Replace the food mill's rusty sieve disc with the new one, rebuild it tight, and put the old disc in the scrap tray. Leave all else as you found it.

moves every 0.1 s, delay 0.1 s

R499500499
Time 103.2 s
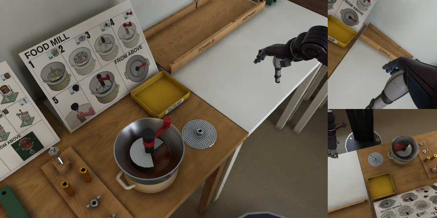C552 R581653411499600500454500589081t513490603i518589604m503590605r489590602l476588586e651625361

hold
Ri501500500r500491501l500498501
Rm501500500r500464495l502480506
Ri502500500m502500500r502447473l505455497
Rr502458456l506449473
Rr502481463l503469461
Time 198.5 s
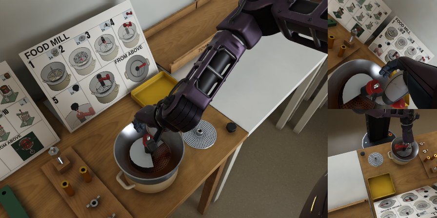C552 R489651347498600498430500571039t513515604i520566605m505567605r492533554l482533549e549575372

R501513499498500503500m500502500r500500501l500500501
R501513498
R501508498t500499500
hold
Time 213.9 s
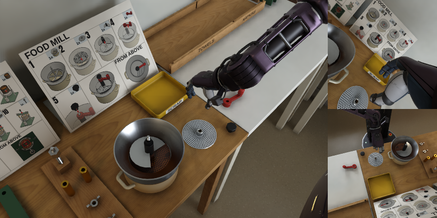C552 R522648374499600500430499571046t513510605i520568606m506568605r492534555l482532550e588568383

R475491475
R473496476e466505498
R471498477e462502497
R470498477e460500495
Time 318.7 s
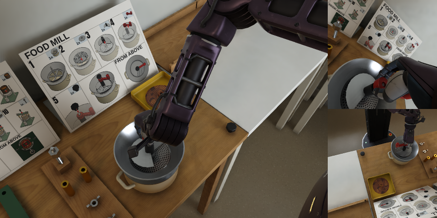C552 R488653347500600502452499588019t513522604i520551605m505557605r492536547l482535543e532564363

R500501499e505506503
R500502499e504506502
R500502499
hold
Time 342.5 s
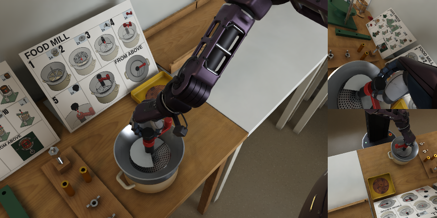C552 R488647347499600500405499532028t513517604i520557606m505558606r491536547l482535543e551565376

R500501497500537500500e483517488
R500501497500538500500e478513485
R500501496500538500500e472505482
R500501496500538499500e463489478
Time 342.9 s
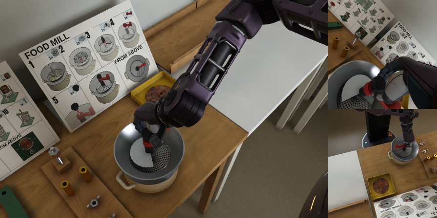C552 R489647347499600500433499575028t513518604i520558606m505558606r491536547l482535543e544569371

R500501496500538499500e456478472
R500501496500538500500m500488496e457474469
R500501496500538500500e464481469
R499501497500538499500e471487471
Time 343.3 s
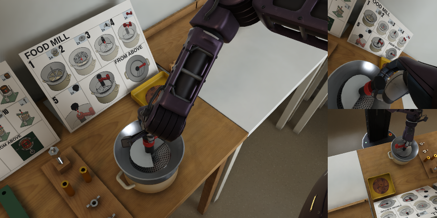C552 R489647347499600500480499598028t513518604i520558606m505558606r491536547l482535543e528561360

R499501497500538499500e476491473
R499501496500538500500e480496476
R499501496500528500500e488497484
hold
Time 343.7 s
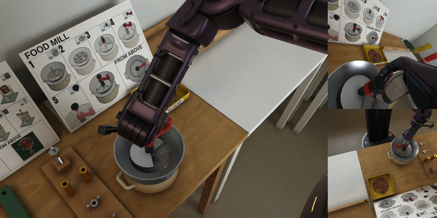C552 R490647347500600502530499595028t514518604i520558606m505558606r491536547l482535543e521558352

R499501497499503500500
hold
hold
Rt501519495i498488497m500492497
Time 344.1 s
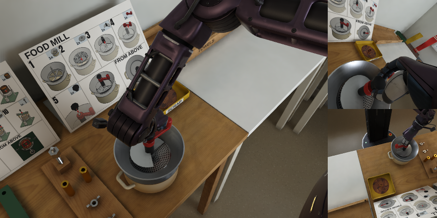C552 R490647347500600501536499593029t514517604i520559606m506558606r491536547l482535543e521558351

Rt500504499i500497499m500498499
Rt500498500i500501500m500501500
Rt500496500i500503500m500503500
Rt500494500i500506500m500506500r500500501l500500501
Rt500492500i499511500m500511500r500500503
Rt499495500i499508499m500509499r500499503l500498504
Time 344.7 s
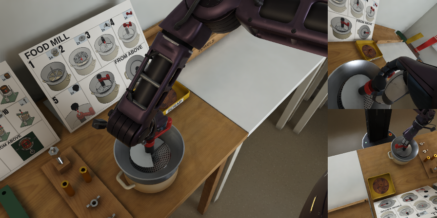C552 R490648346500600501536499593042t514511604i520566606m506566606r492536548l482535544e521558351

Rt499498500i500503499m500504499r500498505l500499503
R500499499500494500500r500499503l501498503
R500499499500474500500m500499500r500500503l501499502
R500499500500455500500t500501500r500500502l501499502
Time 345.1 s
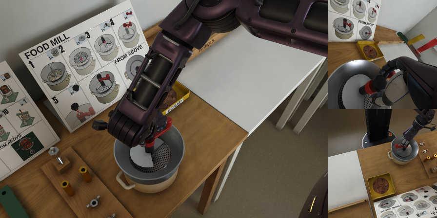C552 R489648347500600501523500597048t513509604i520569605m506570605r492534553l482532548e521557352

R500499499500445500500
R501499498500444500500r500500502l500500501
R501499498500443500500
R500499499499443500500r500500501
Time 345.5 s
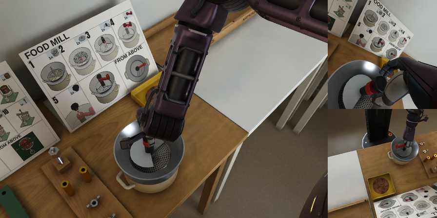C552 R489648347500600500458499591047t513510604i520569605m506569605r492534555l482532549e524552356

R500500499499443500500l500501501
R501500499499444500500
R501500500500443501500
R500499500500443501500
